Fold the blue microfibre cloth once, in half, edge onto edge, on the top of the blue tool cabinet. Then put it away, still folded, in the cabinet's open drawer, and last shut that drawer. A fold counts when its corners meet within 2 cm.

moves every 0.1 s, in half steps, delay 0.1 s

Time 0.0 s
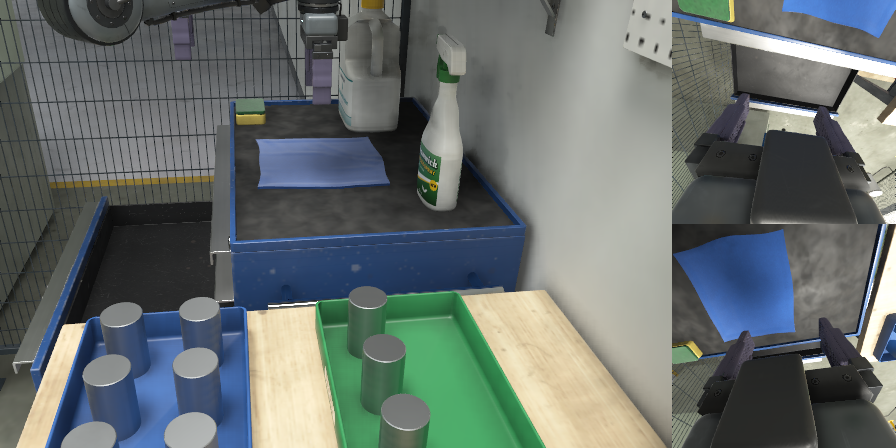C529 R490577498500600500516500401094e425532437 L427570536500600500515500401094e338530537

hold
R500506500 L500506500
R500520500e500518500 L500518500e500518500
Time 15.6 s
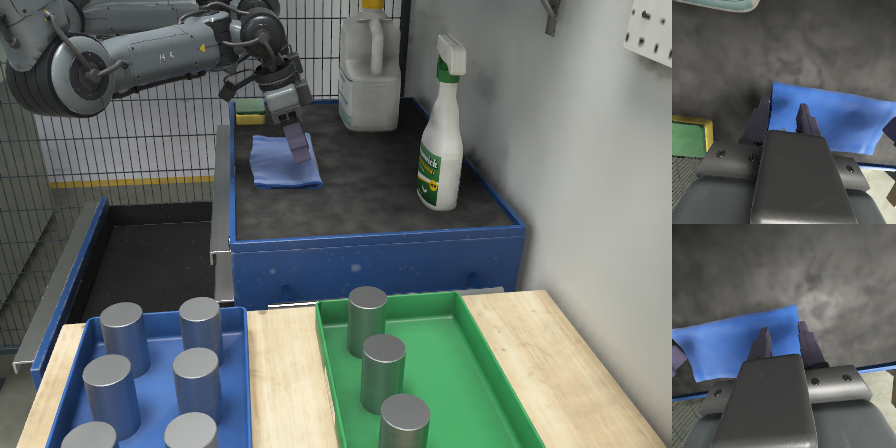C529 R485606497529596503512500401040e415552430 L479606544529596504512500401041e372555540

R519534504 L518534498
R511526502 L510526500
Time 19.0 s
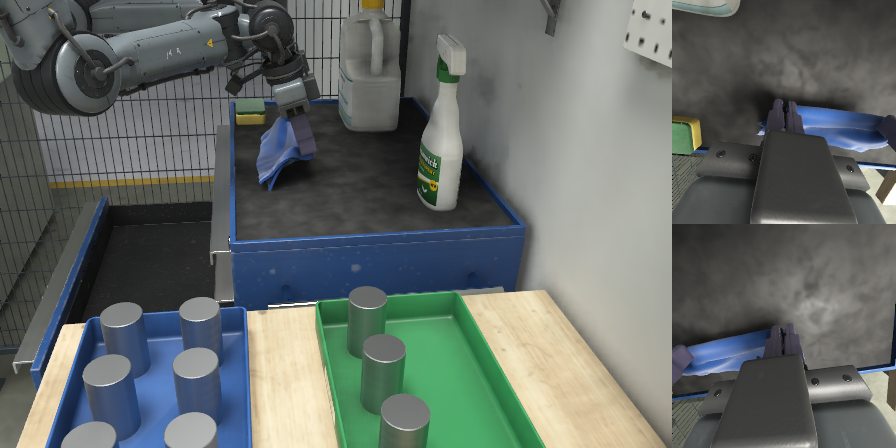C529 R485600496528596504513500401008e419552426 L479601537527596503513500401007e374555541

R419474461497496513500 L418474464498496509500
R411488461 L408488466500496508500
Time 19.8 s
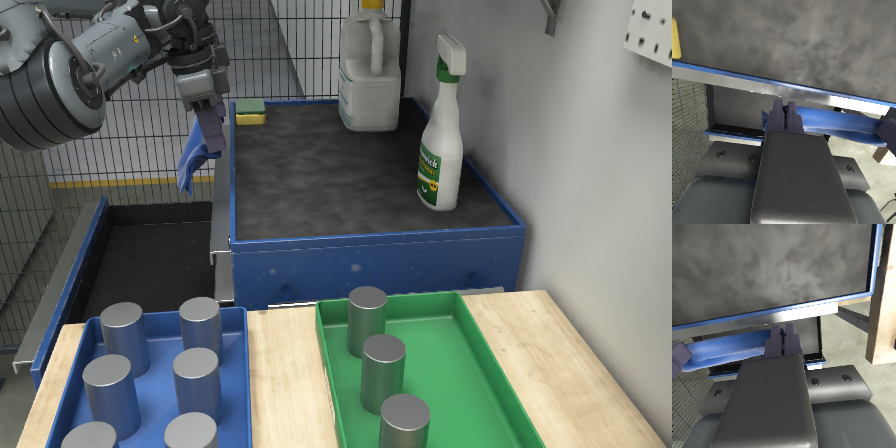C529 R448596480520598503516500401008e424549397 L441596521520598503516500401007e349547559

R405536473499500506500 L406536475499500506500
R406540475499500506500e488498482 L408542474499500506500
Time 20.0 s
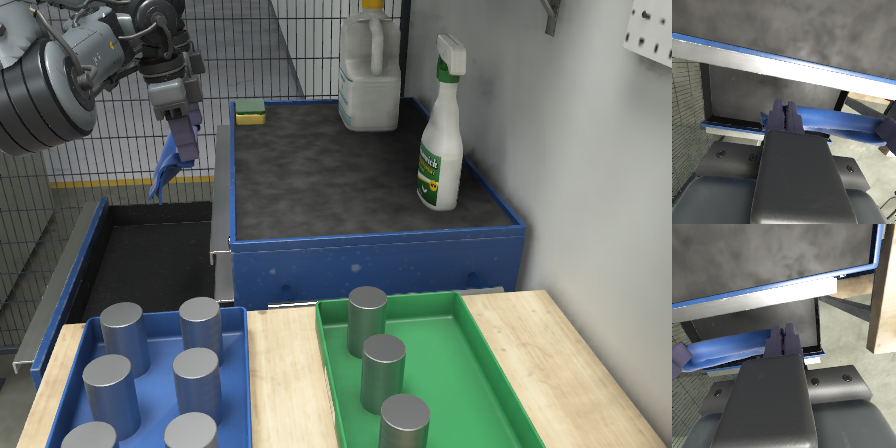C529 R437599477518598503516500401008e423548392 L430599518518598503516500401007e347542570

R409540478497500507500e485502489 L408544476497500507500
R419538480497500507500e477504491 L418540482497500507500
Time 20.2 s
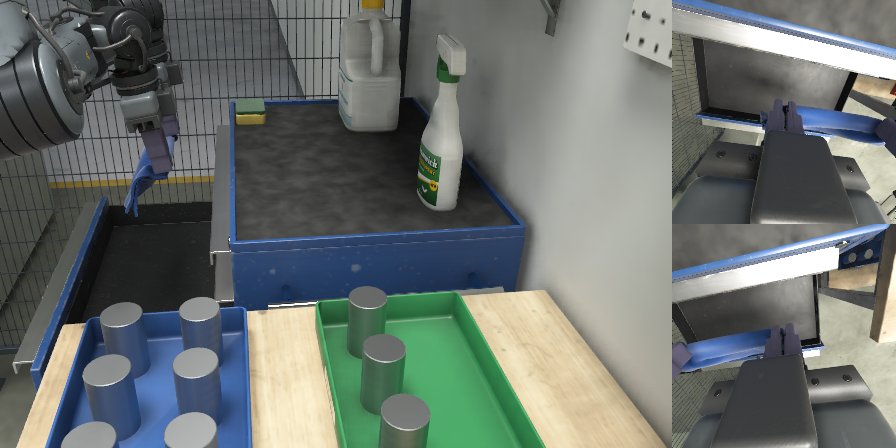C529 R426604474516599503516500401008e422548390 L420604515516599503516500401007e352538581

R428532482 L428534482
R450522487499500504500 L448526490499500504500
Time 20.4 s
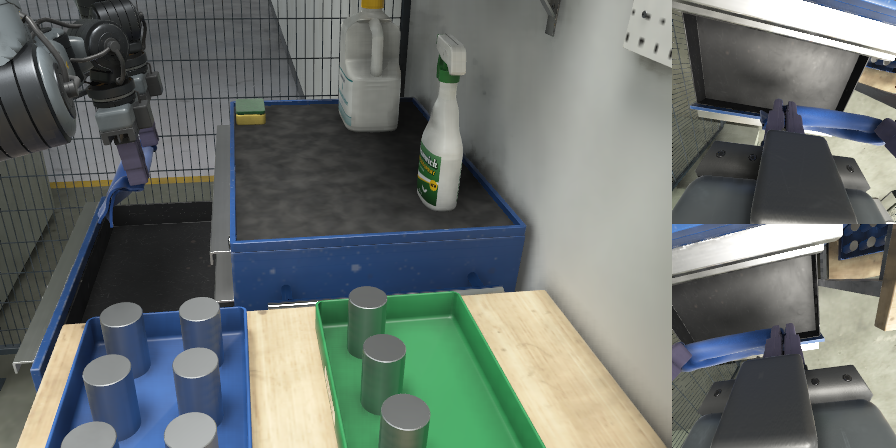C529 R417608472514599502516500401008e420548389 L410608513514599502516500401007e358535588

R472514494 L470518497
R482506494 L478510495
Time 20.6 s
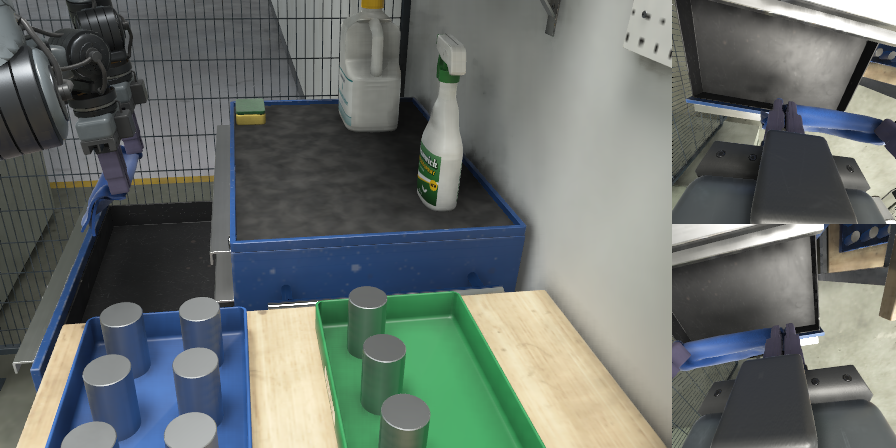C529 R411611471513599502516500401008e418549389 L405611512513599502516500401007e365533592

hold
R504500501
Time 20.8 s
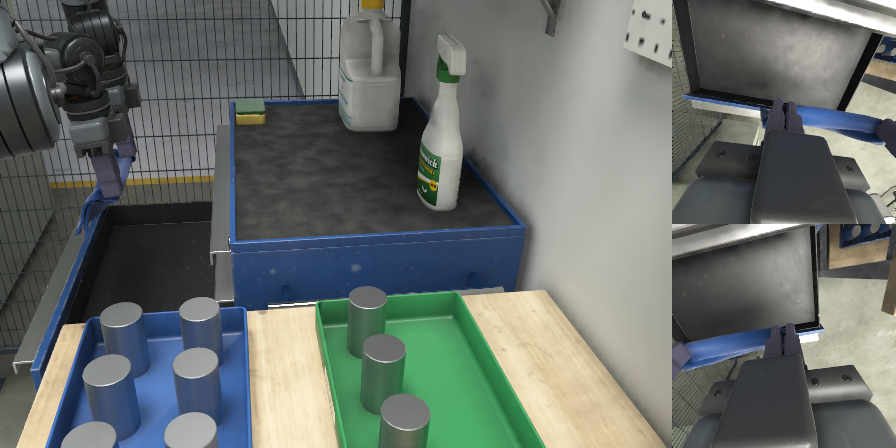C529 R409612470512599501516499401008e417549389 L402612511512599502516500401007e367533592

hold
hold
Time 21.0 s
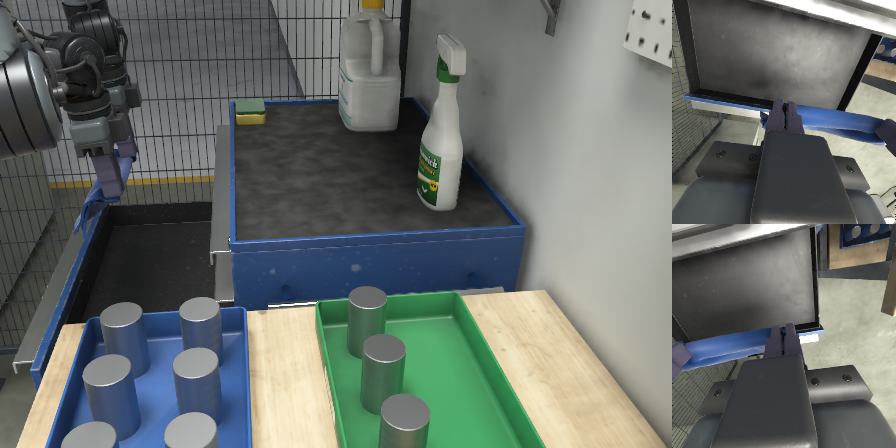C529 R409612470512599501516500401008e417549389 L403612511512599501517499401007e367533592

hold
hold
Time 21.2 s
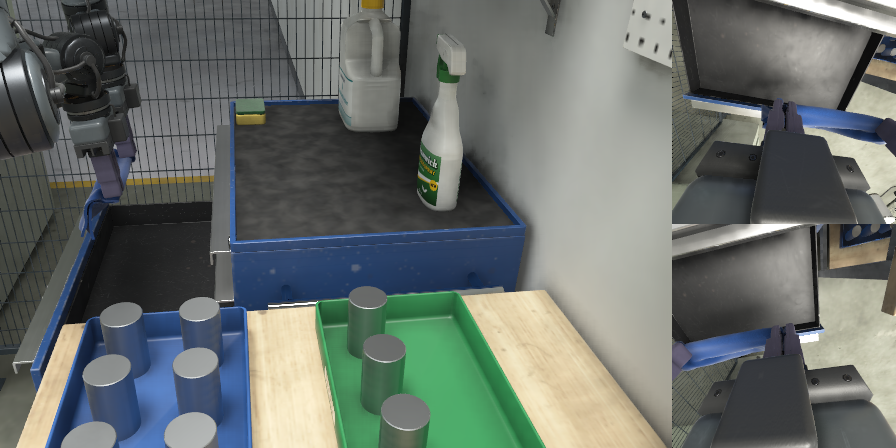C529 R409612470512599501516500401008e417549389 L402612511512599501516499401007e367533592

hold
hold
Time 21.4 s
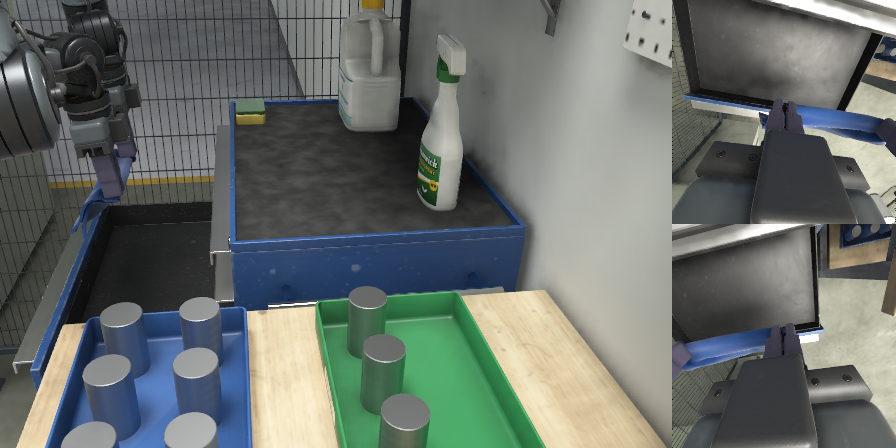C529 R409612470512599501516500401008e417549389 L402612511512599501516499401007e367533592

hold
hold
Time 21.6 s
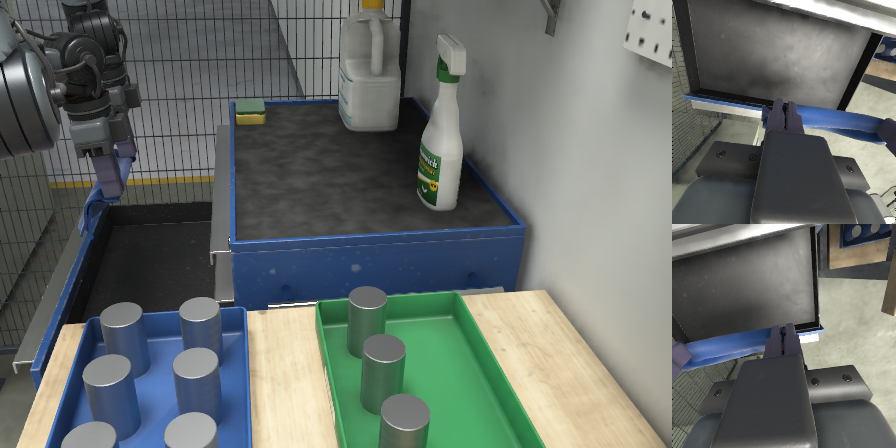C529 R409612470512599501516500401008e417549389 L402612511512599501516499401007e367533592

hold
hold
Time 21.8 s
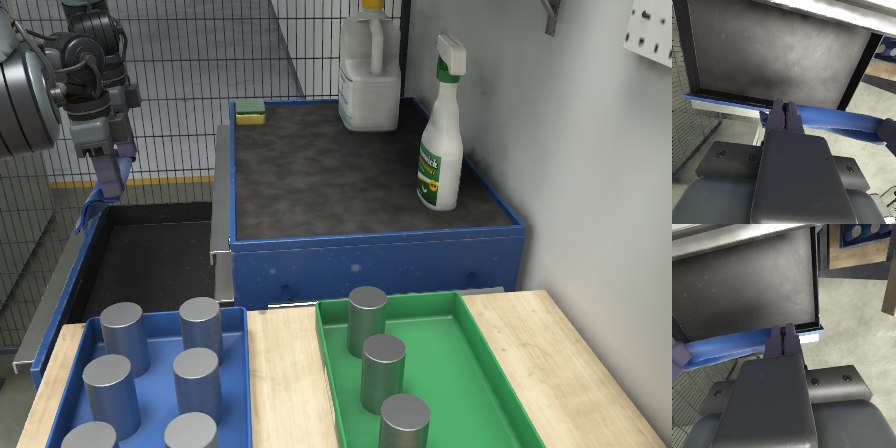C529 R409612470512599501516500401008e417549389 L402612511512599501516499401007e367533592

hold
hold
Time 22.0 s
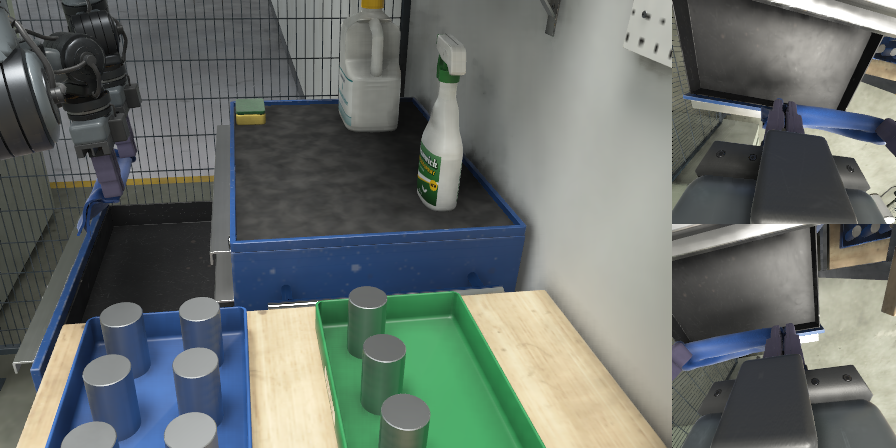C529 R409612470512599501516500401008e417549389 L402612511512599501516499401007e367533592

hold
hold
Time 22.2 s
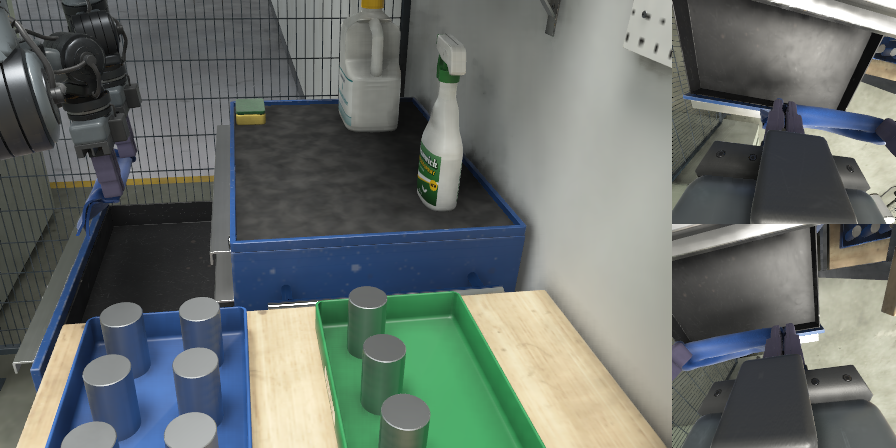C529 R409612470512599501516500401008e417549389 L402612511512599501516499401007e367533592

hold
hold
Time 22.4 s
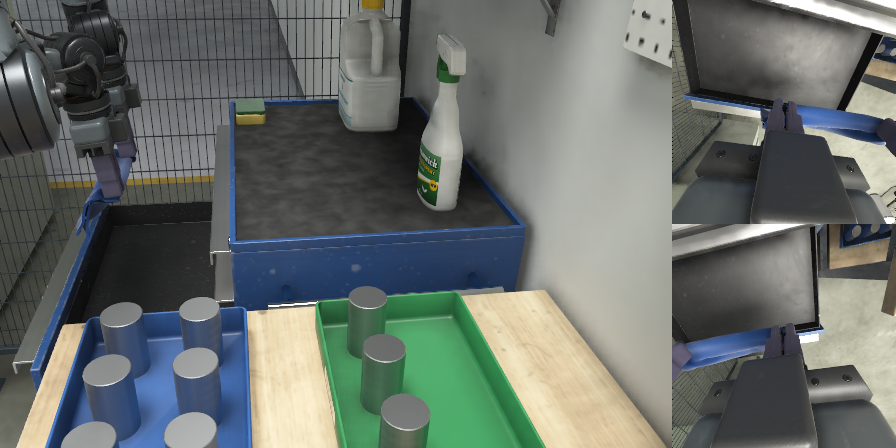C529 R409612470512599501516500401008e417549389 L402612511512599501516499401007e367533592

hold
R500502500 L500504502
R500512500e498514499 L500514502e500514498
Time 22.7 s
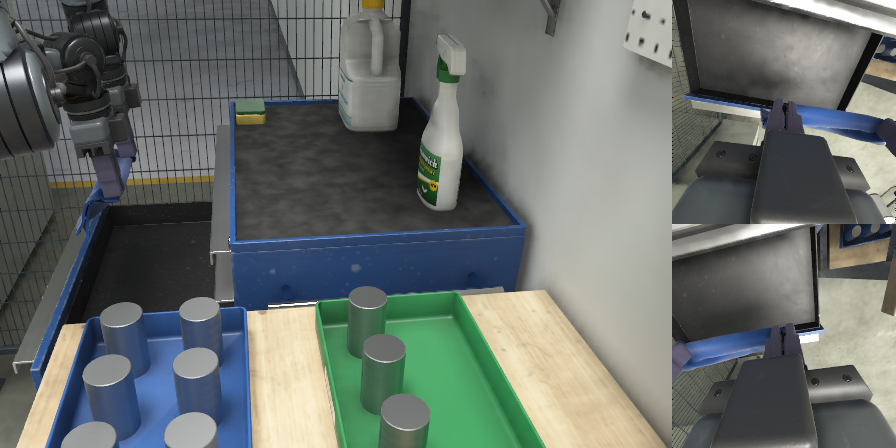C529 R409612470512599501516500401008e417549389 L402612511512599501516499401007e367533592

R500528500e500530498 L500528500e502530500
R500542498e496542499 L500540498e502542500
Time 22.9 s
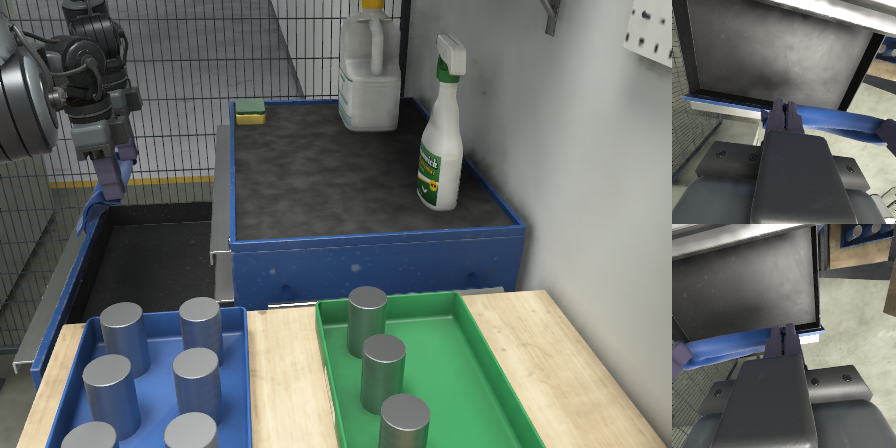C529 R409614470512599502516500401008e416550388 L402614511512599502517500401007e366534592

R500552498e481544498 L500550500e501544498
R500548500e485542499 L498546500e500542498
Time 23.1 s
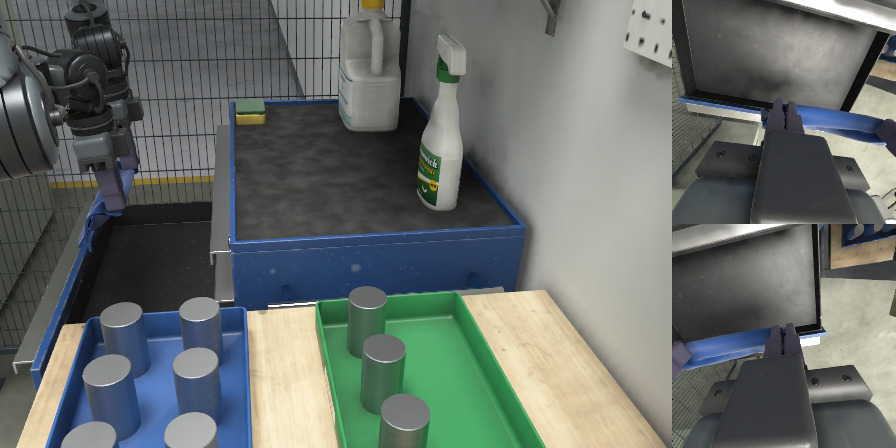C529 R409619470512599502516500401008e416554388 L403619511512599502516500401007e367539592

R500542500e496540499 L500542500e500540500
R502536500e502538500 L502538501e500540500
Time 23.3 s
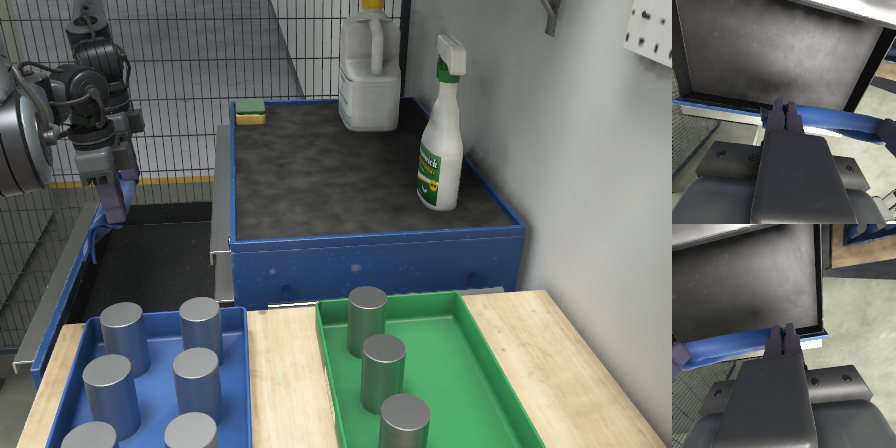C529 R409625470512599501516500401008e414559388 L402624511512599501516499401007e366543592

R500538500e500538500 L500538502e500540500
R500538500e502538501 L498538500e500540500
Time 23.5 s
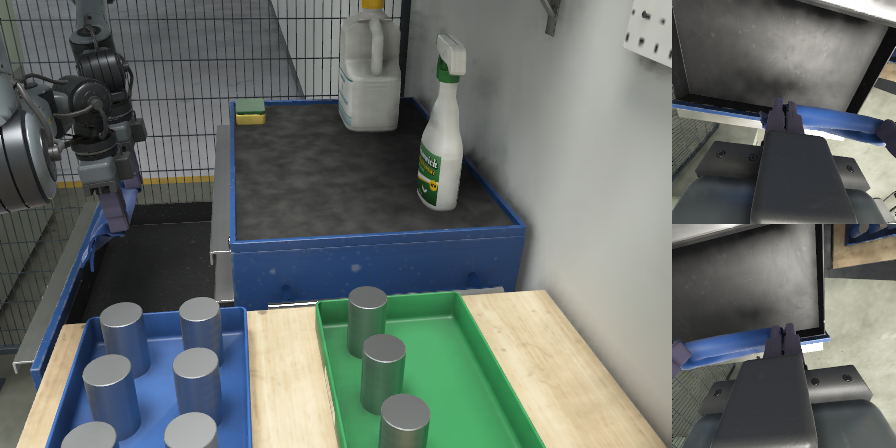C529 R409629470512599502516500401008e414564388 L403629511512599502516500401007e367547592

R500538500e502540501 L500538500e502540500
R502534500e508538500 L502534501e500540500
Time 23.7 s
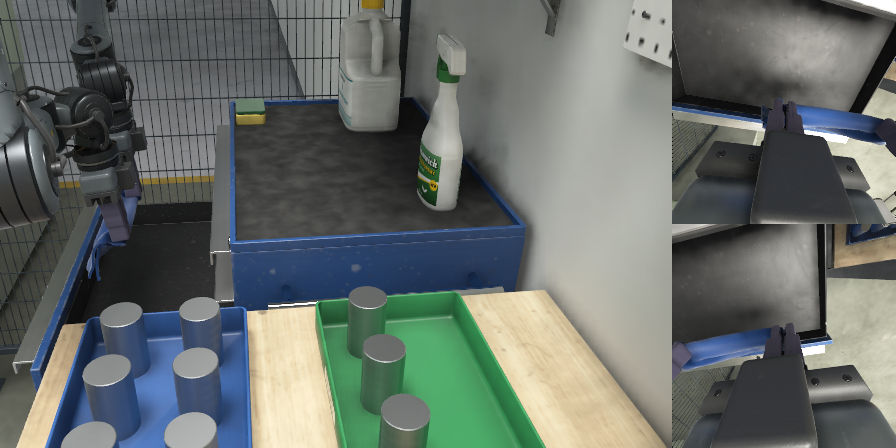C529 R409633470512599501516500401008e414568388 L402633511512599502517500401007e366552592

R500524500e523534503 L500524500e499536502
Re519518504 L498510500
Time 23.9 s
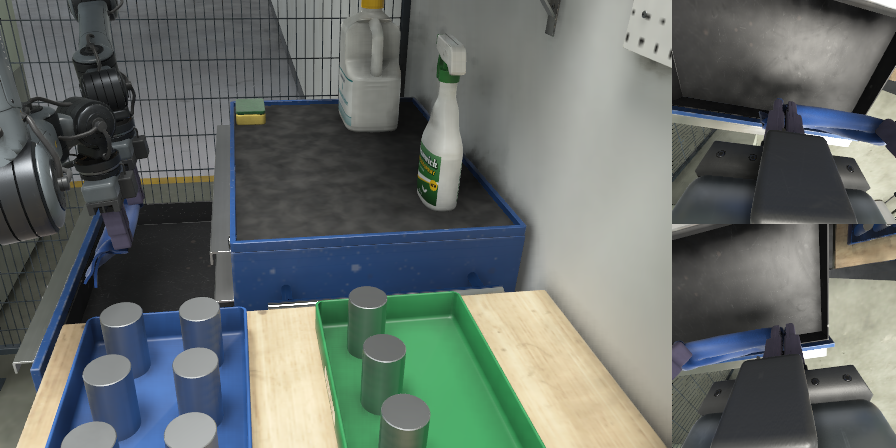C529 R409637470512599502516500401008e414572388 L403637511512599502516500401007e366556592

hold
R500500500
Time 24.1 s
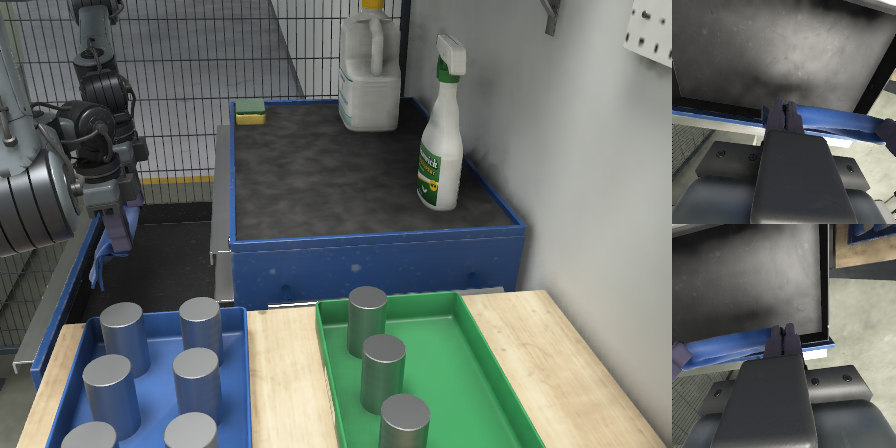C529 R409637470512599502516500401008e417574388 L403637511512599501516499401007e366559592

hold
hold
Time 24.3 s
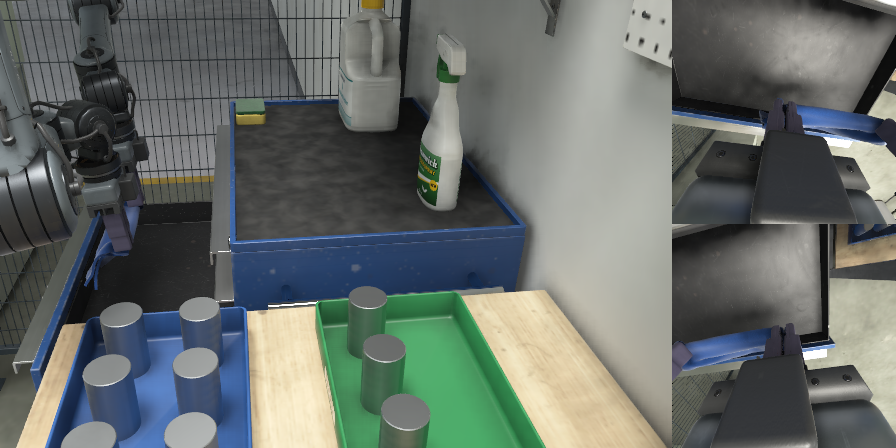C529 R409637470512599501516500401008e417574388 L402637511512599501516500401007e366558592

hold
hold
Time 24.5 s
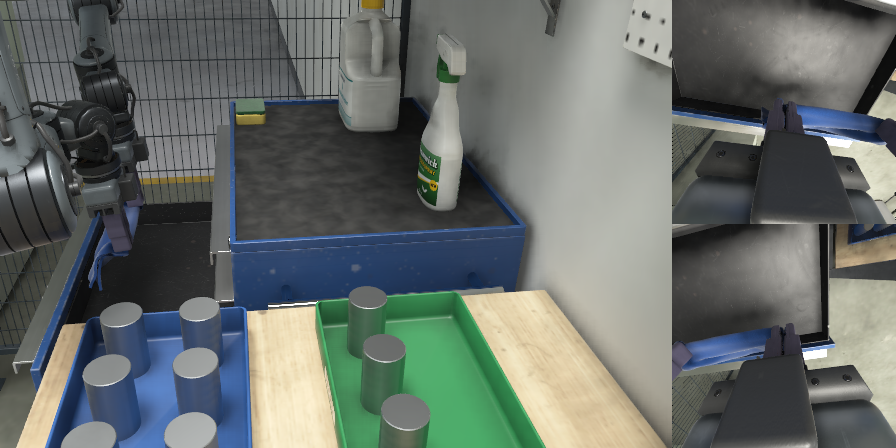C529 R409637470512599501516500401008e417574388 L402637511512599501516499401007e366558592

hold
hold
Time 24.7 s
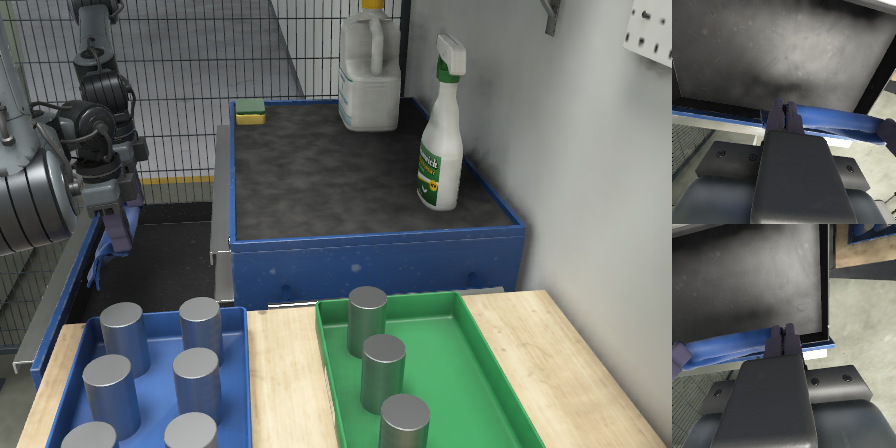C529 R409637470512599501516500401008e417574388 L402637511512599501516499401007e366558592

hold
R496512499500500502500 L496512501500500502500
